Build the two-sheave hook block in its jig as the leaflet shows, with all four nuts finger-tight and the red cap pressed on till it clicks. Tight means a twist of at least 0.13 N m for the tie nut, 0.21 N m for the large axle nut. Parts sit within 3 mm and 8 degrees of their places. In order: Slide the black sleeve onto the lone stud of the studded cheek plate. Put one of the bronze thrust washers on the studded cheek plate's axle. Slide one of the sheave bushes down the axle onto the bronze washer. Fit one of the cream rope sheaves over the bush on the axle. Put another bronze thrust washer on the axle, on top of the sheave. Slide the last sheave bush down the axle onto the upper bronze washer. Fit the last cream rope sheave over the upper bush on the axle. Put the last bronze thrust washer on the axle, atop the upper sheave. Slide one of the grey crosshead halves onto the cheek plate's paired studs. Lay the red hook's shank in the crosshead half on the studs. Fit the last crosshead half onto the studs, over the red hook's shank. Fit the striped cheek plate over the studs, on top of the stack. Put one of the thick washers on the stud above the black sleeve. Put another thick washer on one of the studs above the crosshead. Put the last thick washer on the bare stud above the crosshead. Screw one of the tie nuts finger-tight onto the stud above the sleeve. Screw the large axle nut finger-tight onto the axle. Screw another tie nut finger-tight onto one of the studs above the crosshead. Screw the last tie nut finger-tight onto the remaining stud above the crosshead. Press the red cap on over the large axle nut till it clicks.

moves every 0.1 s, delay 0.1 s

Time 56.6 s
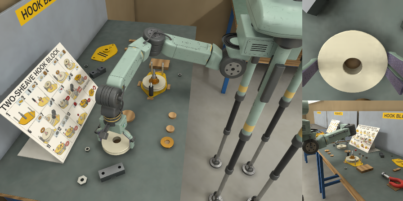C543 R467686394500600500407500537120e503621477

hold
hold
hold
hold
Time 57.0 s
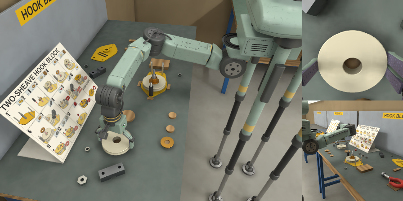C543 R467686394500600500407500537117e503621477

hold
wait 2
R502490504
R504480511
R510476525
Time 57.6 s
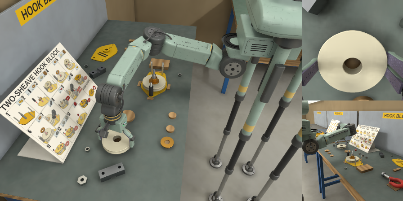C543 R467683395500600500407500537117e503620478

R516478538
R519482546
R520484549
R520484549
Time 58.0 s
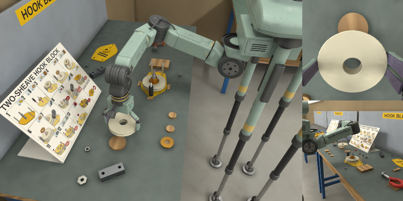C543 R474675412499600499407499537117e508614493

R520484548
R520485547
R520485548
R520484548
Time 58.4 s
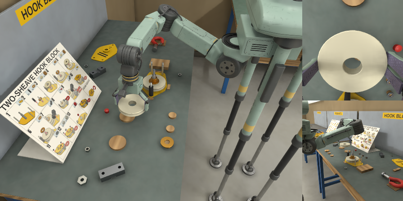C543 R482668432499600499407499537117e518610512

R520484548
R520485548
R519485548
R519485548
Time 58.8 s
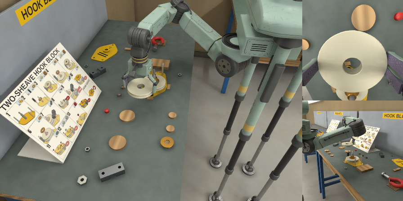C543 R490662452499600499407499537117e533608529

R520484548
R520484548
R520486548
R519492546
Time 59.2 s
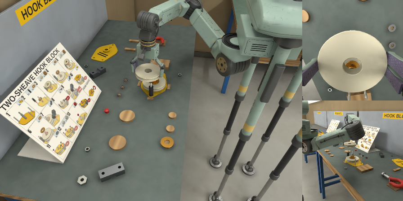C543 R499656472499600499407499537117e550609543

R517500541
R511514527
R505526513
R501531504
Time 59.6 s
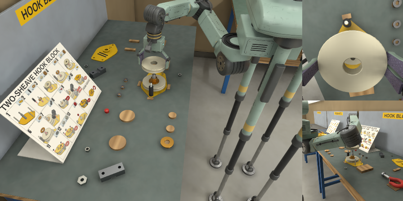C543 R505658487500600500407500537117e565615551

R500529501
R500526500
R500521500
R500512500
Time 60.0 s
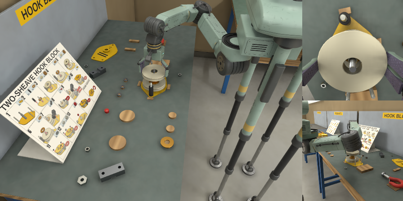C543 R505669487500600500407500537117e566621553

hold
hold
hold
R500500500
R500503500
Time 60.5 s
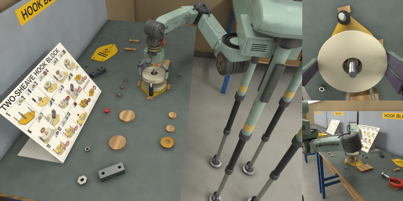C543 R505673487500600500407500537117e566622553

R500505500
R500505500
R500505499
R500505500
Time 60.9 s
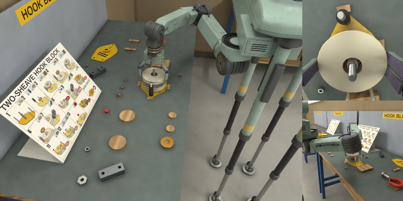C543 R505674487500600500407500537117e566623553

R500499500
hold
hold
hold
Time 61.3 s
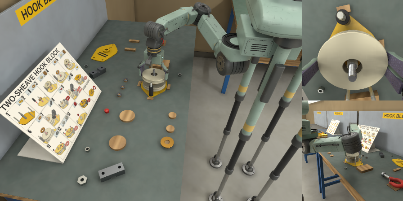C543 R505674487500600500407500537117e566623553

hold
hold
R500496500
R500493500
R500494500
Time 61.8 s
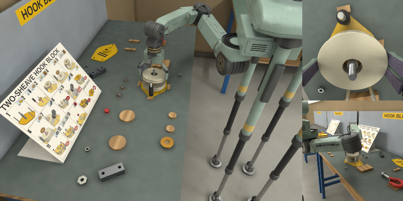C543 R505673487500600500407500537117e566623553

hold
hold
R500500500501500500500
R500500500504500498500
R500502500507500496500
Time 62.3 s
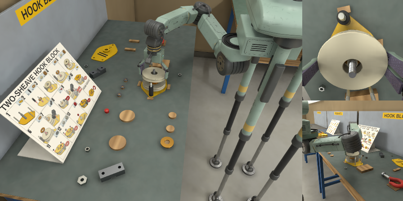C543 R505673487500600500407500537117e566622553

R500503500506500496500
R500504500504500498500
R501505500503500499500
R501505499
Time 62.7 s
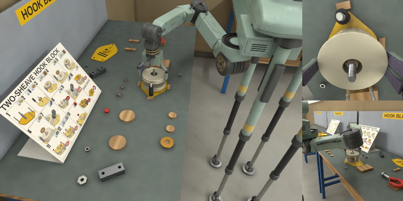C543 R505674487505600508407501537117e561619551

R500506499
R500500500
hold
R500496500
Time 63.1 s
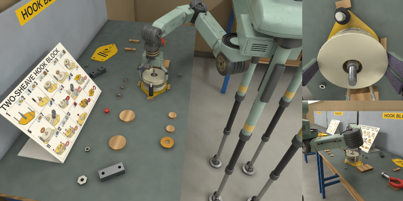C543 R505675487505599509407501537117e560618550

hold
hold
hold
R500496500
